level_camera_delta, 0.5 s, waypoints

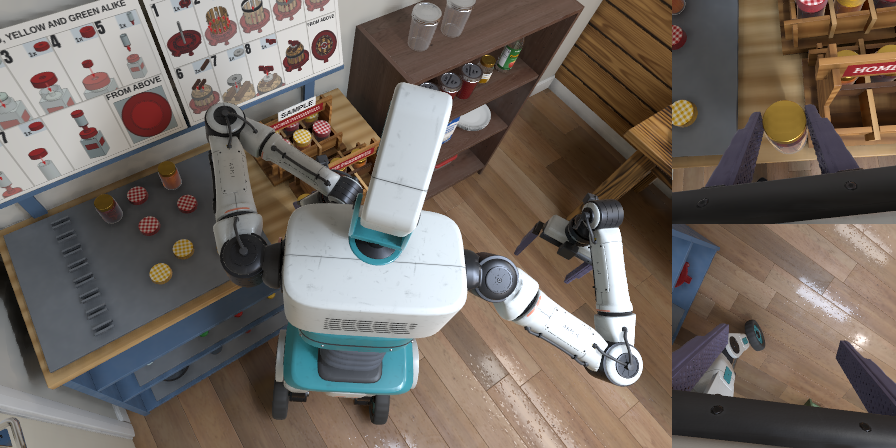R 619 1046 476, 0 100 0, 84 0 -54, 128. L 2 1058 646, -32 84 43, 81 0 59, 50. Base. Camera 2054, 7 88 48, 100 -8 0

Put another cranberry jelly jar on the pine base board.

R500500500500500500500 L584492530502522502491 B500500500
